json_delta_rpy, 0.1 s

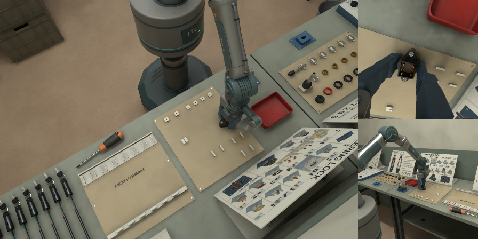R 601 -272 16, 2 -2 -100, 97 -23 2, 43. Camera 792 -682 964, -33 28 -90, 72 69 -5

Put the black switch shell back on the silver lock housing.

{"arm": {"position": {"x": -0.3, "y": 2.5, "z": 9.0}, "grip": 0.43}}
